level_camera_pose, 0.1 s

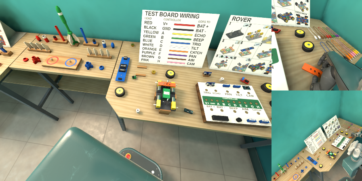R 720 586 161, -14 96 24, 85 0 52, 21, tips 16 22 107, 17 72 108, 6 44 74, -10 40 66, -21 39 59. Base. Head 28 58. Camera 1354, 0 85 53, 100 0 0
R680646290486596524585500552021t500500500i500500500m500500500r500500500l500500500 B500500500 E500500

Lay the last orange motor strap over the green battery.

R680649291486596524585500552021l500500499
